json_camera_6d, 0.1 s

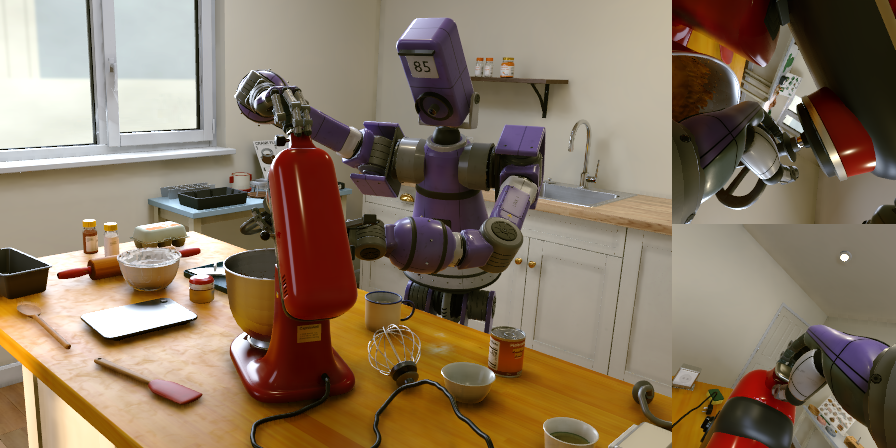R -65 -155 1183, 28 85 -44, 25 -51 -82, 27, tips 15 26 124, 24 68 126, 5 69 126, -11 43 55. L -132 -40 1295, -70 -71 -8, 65 -68 35, 27, tips 15 -17 124, 15 -76 126, 6 -43 74, -10 -40 66. Base. Camera 587, 3 -97 -23
{"right": {"position": [-0.065, -0.155, 1.183], "rotation": [0.926, -0.125, 0.356, 0.247, -0.512, -0.823], "gripper": 0.027, "thumb": [0.015, 0.026, 0.124], "index": [0.024, 0.068, 0.126], "middle": [0.005, 0.069, 0.126], "ring": [-0.011, 0.043, 0.055]}, "left": {"position": [-0.132, -0.040, 1.295], "rotation": [0.298, -0.193, -0.935, 0.650, -0.676, 0.347], "gripper": 0.027, "thumb": [0.015, -0.017, 0.124], "index": [0.015, -0.076, 0.126], "middle": [0.006, -0.043, 0.074], "ring": [-0.010, -0.040, 0.066]}, "base": [0.000, 0.000, 0.000]}

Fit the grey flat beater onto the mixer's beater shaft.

{"right": {"position": [-0.065, -0.152, 1.183], "rotation": [0.925, -0.127, 0.359, 0.247, -0.516, -0.820], "gripper": 0.013, "thumb": [0.018, 0.056, 0.113], "index": [0.021, 0.050, 0.120], "middle": [0.005, 0.052, 0.120], "ring": [-0.011, 0.043, 0.055]}, "left": {"position": [-0.134, -0.043, 1.295], "rotation": [0.299, -0.193, -0.935, 0.653, -0.673, 0.347], "gripper": 0.030, "thumb": [0.015, -0.015, 0.124], "index": [0.015, -0.077, 0.125], "middle": [0.005, -0.046, 0.079], "ring": [-0.010, -0.040, 0.065]}, "base": [0.000, 0.000, 0.000]}
